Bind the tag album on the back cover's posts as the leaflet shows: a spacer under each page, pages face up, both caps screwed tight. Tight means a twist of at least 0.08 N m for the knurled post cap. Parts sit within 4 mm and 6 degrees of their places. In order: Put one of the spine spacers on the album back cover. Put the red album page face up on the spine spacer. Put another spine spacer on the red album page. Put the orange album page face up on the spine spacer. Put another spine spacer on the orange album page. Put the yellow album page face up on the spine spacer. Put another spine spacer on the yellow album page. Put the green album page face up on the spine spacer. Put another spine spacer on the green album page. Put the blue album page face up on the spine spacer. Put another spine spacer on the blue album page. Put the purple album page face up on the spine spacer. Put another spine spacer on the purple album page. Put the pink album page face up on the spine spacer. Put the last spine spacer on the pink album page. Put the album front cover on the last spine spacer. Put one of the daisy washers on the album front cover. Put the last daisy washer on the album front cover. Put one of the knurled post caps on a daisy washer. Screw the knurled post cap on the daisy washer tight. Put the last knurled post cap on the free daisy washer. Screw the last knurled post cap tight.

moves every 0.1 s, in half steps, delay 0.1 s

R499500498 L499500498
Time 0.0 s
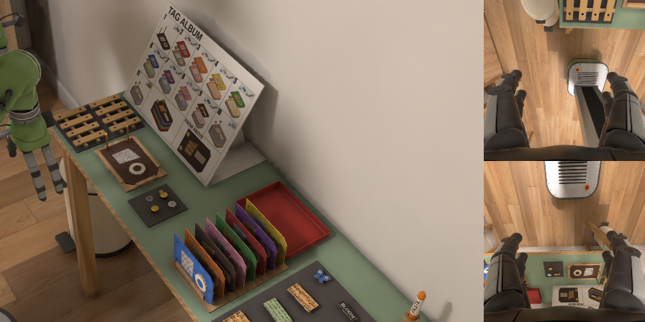C544 R413761500500600500441500581126t518426647i518574647m482574647r482426647e381717432 L373761579500600500559500419126t518574647i518426647m482426647r482574647e327716520

hold
Re500498500 Le503512501
hold
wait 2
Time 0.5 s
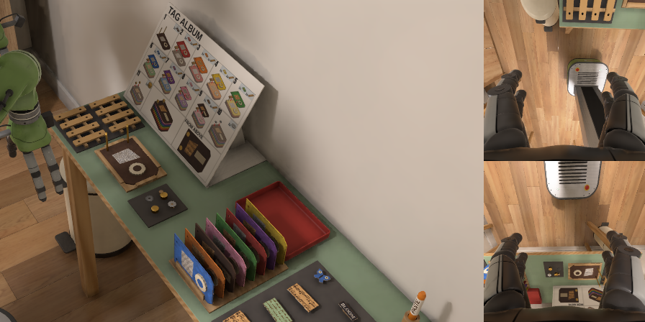C544 R413761500500600500441500581126t518426647i518574647m482574647r482426647e381716432 L373761579500600500559500419126t518574647i518426647m482426647r482574647e327718521

hold
B503496498
B511487494
B522475490
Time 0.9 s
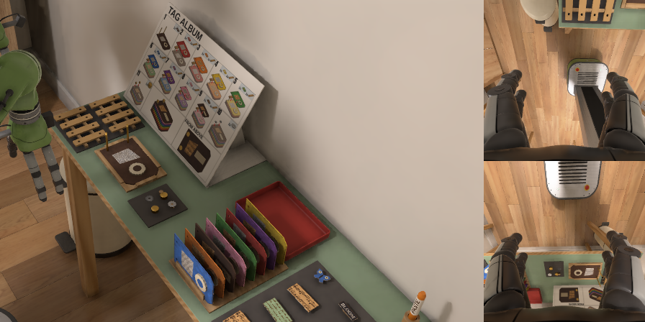C544 R415761499501600500442501581126t518426647i518574647m482574647r482426647e384716431 L375761578501600500559499419126t518574647i518426647m482426647r482574647e330718520

R511502496 L511498496 B530466486
B533461483
B532461483
B528467486
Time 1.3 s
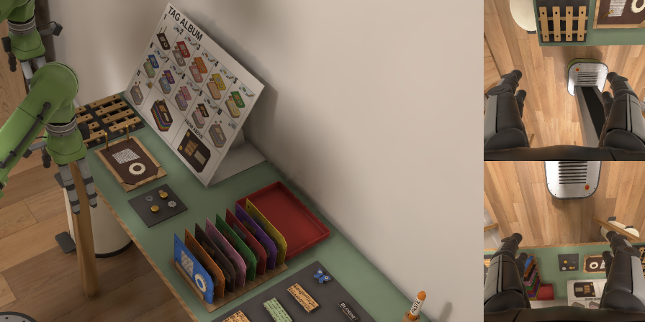C544 R439761490499600500445500584126t518426647i518574647m482574647r482426647e403716424 L404761571499600500555500416126t518574647i518426647m482426647r482574647e353718515

B520478491
B508490496
hold
hold
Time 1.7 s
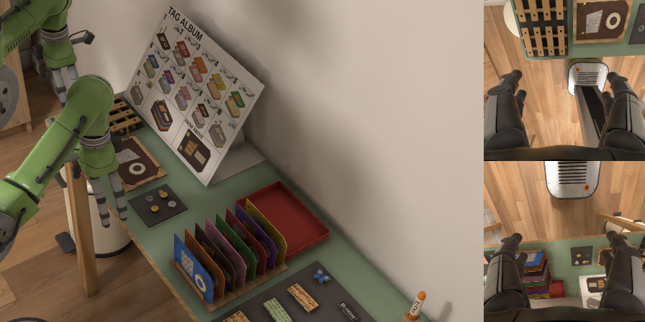C544 R446761487500600500447500585126t518426647i518574647m482574647r482426647e410716421 L411761568500600500553500415126t518574647i518426647m482426647r482574647e361718513

hold
hold
hold
hold
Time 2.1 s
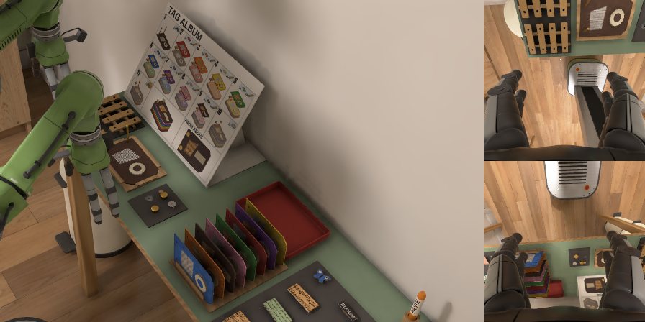C544 R446761487500600500447500585126t518426647i518574647m482574647r482426647e409716422 L411761569500600500553500415126t518574647i518426647m482426647r482574647e361718513

hold
hold
hold
hold
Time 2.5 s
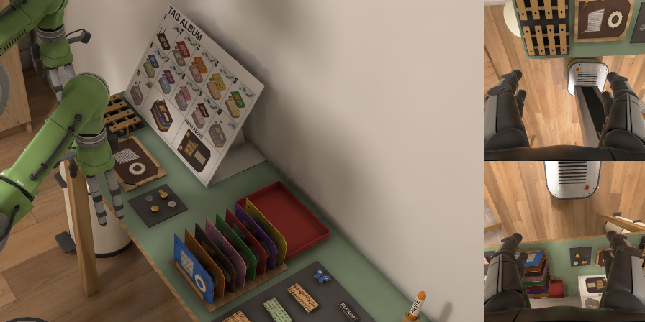C544 R446761487500600500447500585126t518426647i518574647m482574647r482426647e410716421 L412761568500600500553500415126t518574647i518426647m482426647r482574647e361718513

R500510500e501510502 L500508500e501510502
R502526499e500526500 L502526499e500526500
R501540497e500538500 L501540497e500538500
R501544497e500544500 L501544497e500544500
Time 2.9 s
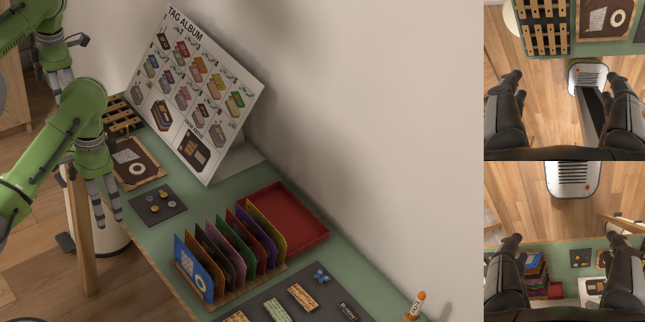C544 R446766487500600500447500585126t518426647i518574647m482574647r482426647e409721422 L412766568500600500553500415126t518574647i518426647m482426647r482574647e361723513

R499542498e500544500 L499542498e500544500
R497532499e500536500 L497532499e500536500
R497516499e500520500 L497516499e500520500
hold
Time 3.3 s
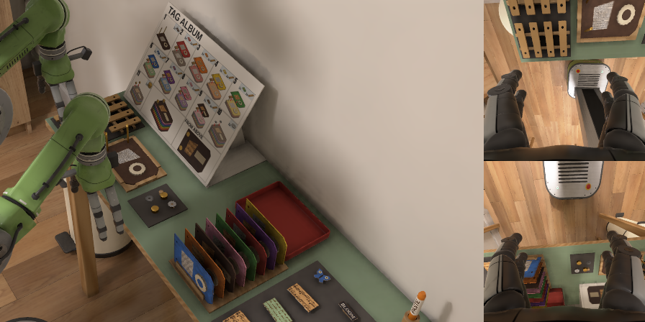C544 R446773487500600500447500585126t518426647i518574647m482574647r482426647e409729422 L412773568500600500553500415126t518574647i518426647m482426647r482574647e361730513

hold
hold
Lt500503499i500497499m500497499r500503499
Lt500512493i500488494m500488494r500512494
Lt500521486i500479487m500479487r500521487
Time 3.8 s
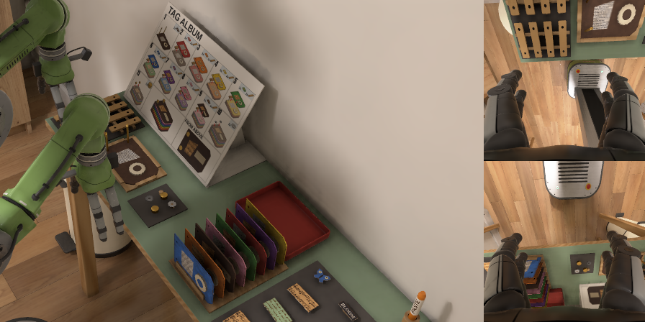C544 R446773487500600500447500585126t518426647i518574647m482574647r482426647e409729422 L412773568500600500553500415126t518576646i518425646m482425646r482575646e361730513

Lt500523483i500476484m500476484r500524484
Lt500517487i500482487m500482487r500518487
Lt500508493
Lt500502497
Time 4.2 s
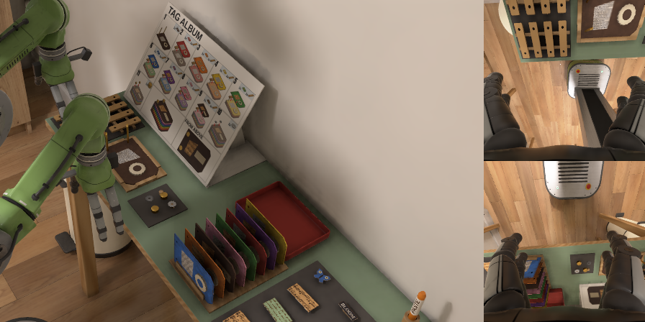C544 R446773487500600500447500585126t518426647i518574647m482574647r482426647e409729422 L412773568500600500553500415126t518601628i518400630m482400630r482600630e361730513

hold
Li500499499m500499499r500501499
R509498501500494500500 L500500500500506500500
R523496505500488500500 L503500501500514500500
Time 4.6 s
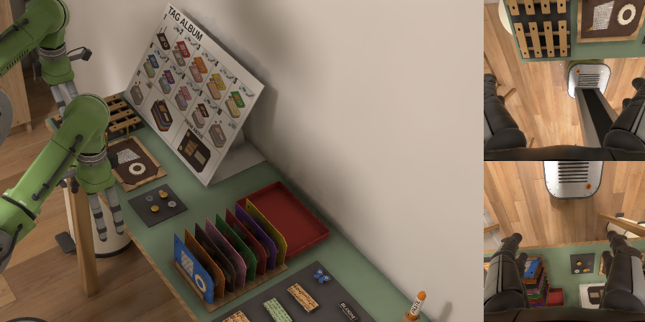C544 R447773487500600500445500584126t518426647i518574647m482574647r482426647e410729422 L412773568500600500552500415126t518601627i518399629m482399629r482601629e362730514

R547492508500478500500 L509500503500526500500
R568490510500468500500 L514500504500540500500
R586486513500458500500 L516500505500554500500
R598484513499450498500 L519500507500564500500
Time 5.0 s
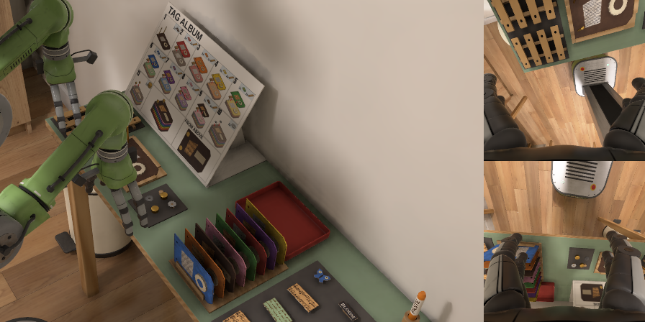C544 R461771489499600500427499569126t518426647i518574647m482574647r482426647e415726431 L415774569500600500525500403126t518600627i518399629m482399629r482601629e364731516

R604484511501444497500 L523500505500570500500
R606486509501442497500 L523500505500574500500
R607488506501442497500 L521500506500576500500
R608488504501440497500 L520500504500576500500e514502512
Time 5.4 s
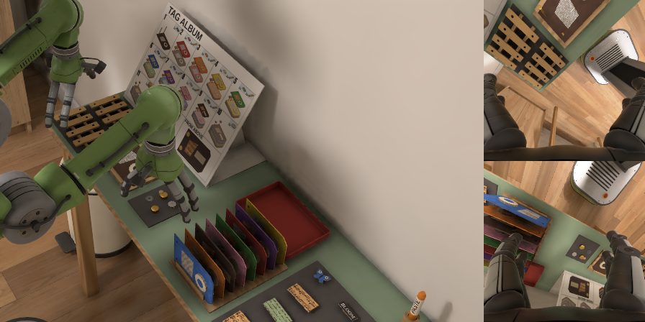C544 R485769492499600500405499531126t518426647i518574647m482574647r482426647e428721442 L420774571500600500469500405126t518600627i518399629m482399629r482601629e367733519

R607490500501436497500 L520502504500574500500e515502514
R606492498501434497500 L520502504499574498500e514504512
R605496494501432497500 L520502504499576498500e514502512
R602496491501432497500 L520502502500576500500
